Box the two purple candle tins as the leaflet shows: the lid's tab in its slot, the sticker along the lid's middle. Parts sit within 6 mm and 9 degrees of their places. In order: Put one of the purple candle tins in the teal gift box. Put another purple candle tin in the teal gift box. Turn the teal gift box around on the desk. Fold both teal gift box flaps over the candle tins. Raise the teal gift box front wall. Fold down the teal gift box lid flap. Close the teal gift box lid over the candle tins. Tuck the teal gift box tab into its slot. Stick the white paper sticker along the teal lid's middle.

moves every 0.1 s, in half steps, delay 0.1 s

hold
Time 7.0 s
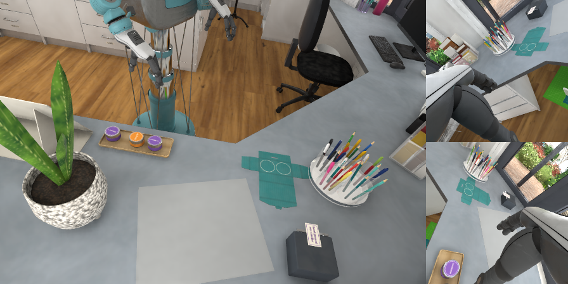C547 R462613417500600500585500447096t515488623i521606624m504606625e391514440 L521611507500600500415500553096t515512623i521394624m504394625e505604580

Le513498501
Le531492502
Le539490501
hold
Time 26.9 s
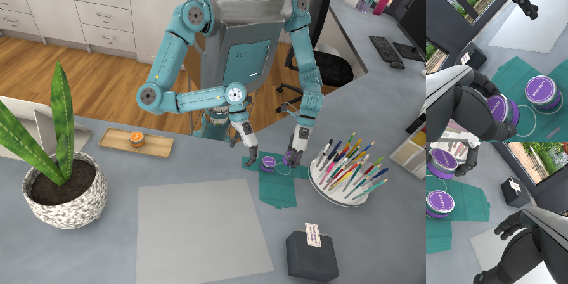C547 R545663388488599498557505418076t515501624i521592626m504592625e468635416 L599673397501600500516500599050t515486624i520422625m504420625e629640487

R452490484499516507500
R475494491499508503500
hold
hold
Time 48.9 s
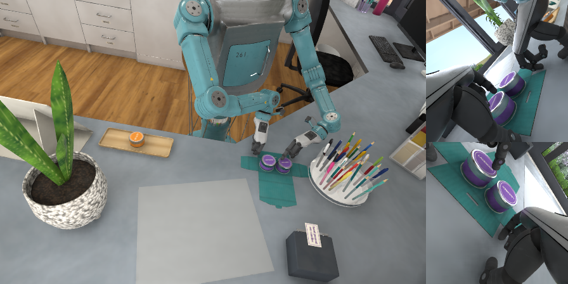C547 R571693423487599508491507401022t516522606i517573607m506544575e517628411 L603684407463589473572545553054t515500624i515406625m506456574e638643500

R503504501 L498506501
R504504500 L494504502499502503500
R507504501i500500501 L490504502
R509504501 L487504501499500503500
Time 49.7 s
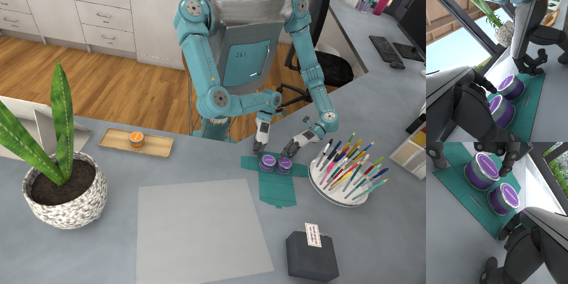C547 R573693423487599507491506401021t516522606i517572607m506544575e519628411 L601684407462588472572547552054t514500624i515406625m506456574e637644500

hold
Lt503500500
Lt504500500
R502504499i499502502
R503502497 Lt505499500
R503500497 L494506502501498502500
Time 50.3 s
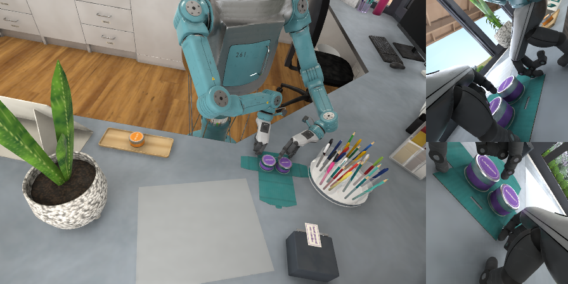C547 R573693423487599507491506401021t516522606i517571607m506544575e519628412 L600683407462588472572547552055t513502625i515406625m506456574e637644500

R497500497502496499500i499503502 L492506506501496502500
R490502498502492499500 L487506510501492502500t506499500
R484502498500488500500 L485506515501488502500t506498500
R480504500500484500500 L482506519501484502500t507497501
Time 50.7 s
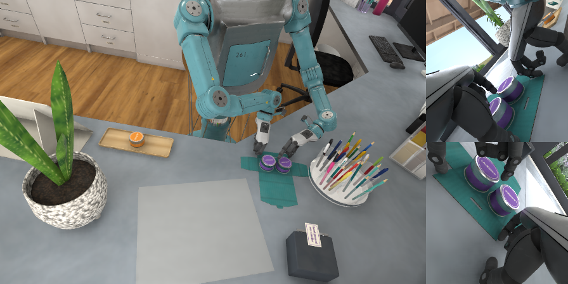C547 R572693423487599507494507400021t516522606i517572608m506544575e518628411 L600683408464589471570546554056t513502624i515406625m506456574e637645502

R478504499500482500500 L480506519501482502500
R478504500503484501500i500502500 L479506518501482502500
R478504500503486501500 L479506518499484503500t507496501
R483504501500488500500i500501500 L482506514500488504500
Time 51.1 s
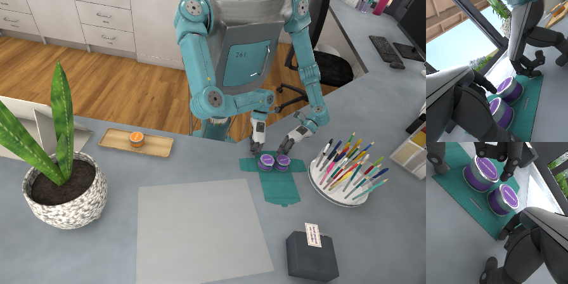C547 R568693423486599505505506400022t516522606i516573608m506544575e513627408 L597683411468589467564546562056t513502624i515406625m506456574e637647510

R492502501500492500500 Lt508496501
hold
Ri500499500
Lt508496500
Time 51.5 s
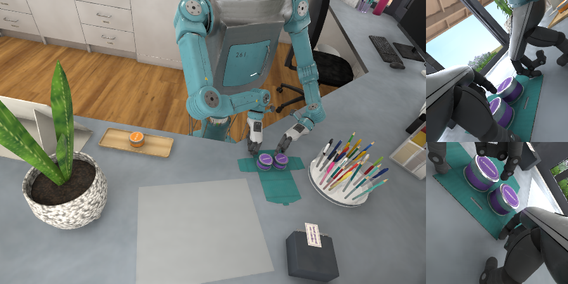C547 R565693423486599504511506401023t516521606i516574608m506544575e511626407 L595683412469589466560546565055t514501624i515406625m506456574e637648513

R500502500i500498500 L491506504501498502500
R494502501502494499500 L488506507501494502500
R487502501502488499500 L484504513499490503500t508495501
R480502500500484500500 L477504518499484503500
R477502501501482502500i500499500e478484485 L472504521499480503500
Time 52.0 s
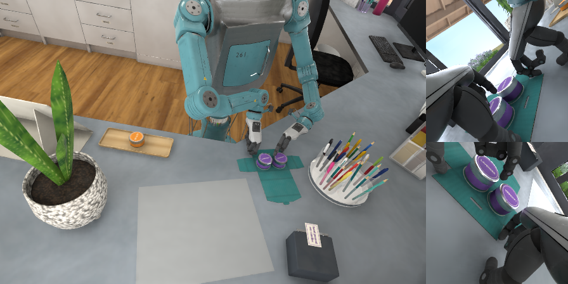C547 R564693422486599504514506401022t516521606i516573608m506544575e509626406 L594684414470589465558546567055t515502624i515406625m506456574e636648515

R474502500501480502500 L470504521500480504500
R475502498502480499500i500498500 L470502521500480504500
R478502499502480499500 L470502521499480503500
R478502499500478500500 L469502520499480503500t506495501
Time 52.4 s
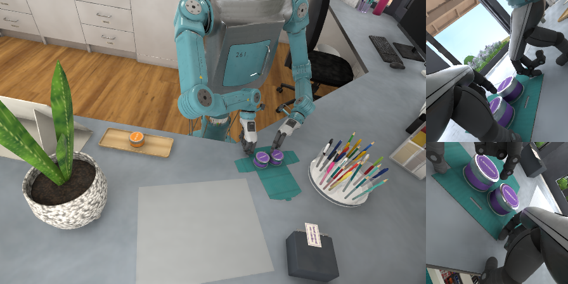C547 R558693422485599502527506404022t516522606i517573608m506544575e503623403 L590684418475589461549546574055t516501624i515406625m506456574e631652522

R478502500500478500500 L469504520499478503500
R478502500502480499500 L471504519499480503500
R485502500503484501500 L477504516499484503500
R490502502503490501500i500500501 L482504510501488502500
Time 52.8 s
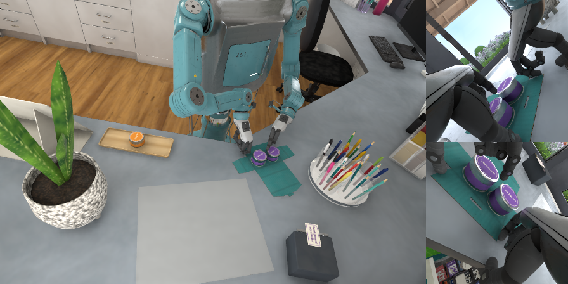C547 R554693421485599500541506409021t516522606i517572608m506544575e497620400 L585683421481588457538547580055t515501624i515406625m506456574e620657530

R496502502500494500500 L489504505
L492504501499496503500
hold
hold
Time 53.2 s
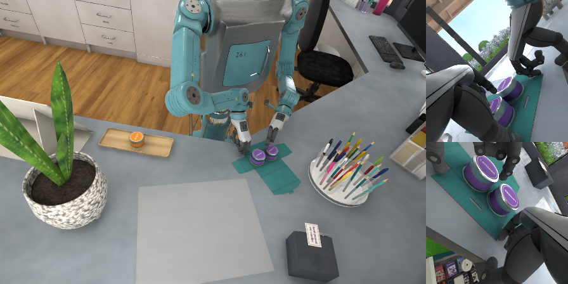C547 R552693421485599499545506411021t516522606i517572608m506544575e495619400 L584684423484589457534546582054t515501625i515406625m506456574e614658533

R498502501 L499502503
R492502497 L507500506499500503500
R485496491503498501500e486484493 L524490510497508503500t505496500
R480488483i500501500 L537478510497520503500
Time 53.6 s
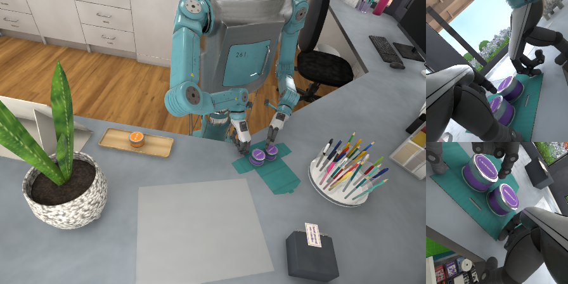C547 R551693421485599499545506411021t516522606i517572608m506544575e494619400 L584684423483589457534546582052t519498625i515406625m506456574e615658533

R479480472500496500500 L545478505497530503500t496503499
R480480463 L545486498499538503500t495504499
R479484450500498500500 L546494496501540502500t495504500
R480490439 L546500496500540500500
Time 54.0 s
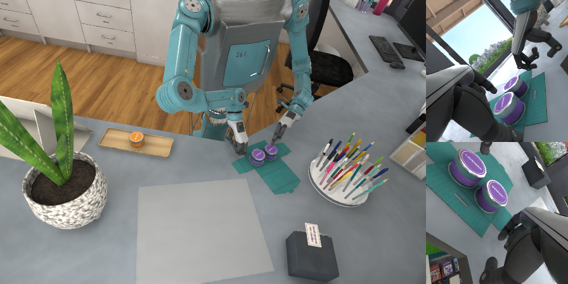C547 R547690415485599499547506412022t516522606i517573608m506544575e488613397 L592680425473587460549549573052t518498624i515406625m506456574e637648529

R483496434e462466492 L543500495498540501500
R486500432e469468494 L538496492499542503500
R490506441 L535500491499542503500
R494514455 L533504490499538503500
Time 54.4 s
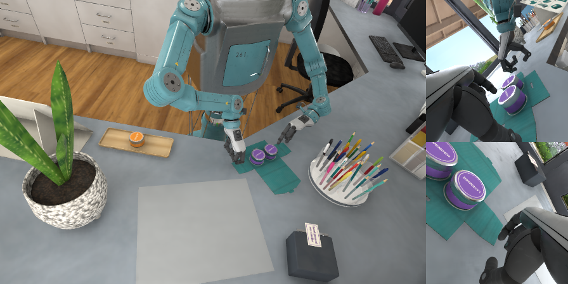C547 R544689402485599499547507412022t516522606i517573608m506544575e480606396 L601680424462587469568549555055t515501625i515406625m506456574e646642520

R496516476 L521512493501524502500
R501514491 L511514495500508500500
L504512498
hold
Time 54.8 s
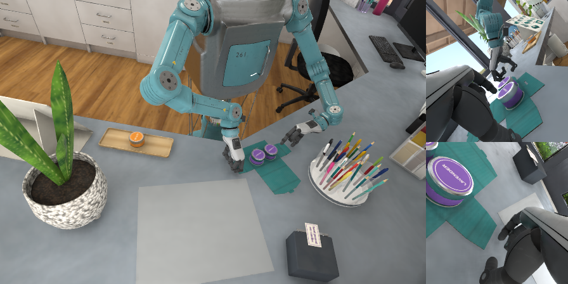C547 R543691395484599499547507412022t516522606i517573608m506544575e478606396 L606681423456586476576550542054t515501625i515406625m506456574e645641511

R500502500
hold
L498502501
R500506500500498500500 L497506503500498500500
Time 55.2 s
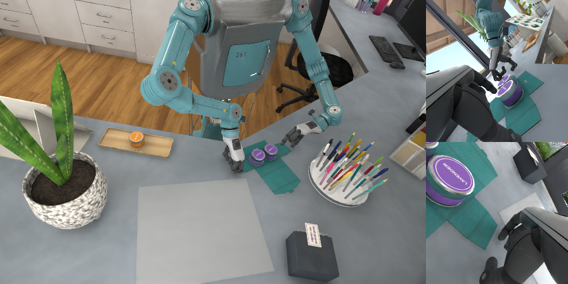C547 R543692395485599499547507412022t516522606i517573608m506544575e478606396 L606682423456587476576550542054t515501625i515406625m506456574e645641511

R498512501500496500500 L495510504500496500500
R498512501 L496510502
R498506501 L498508501
R499506503
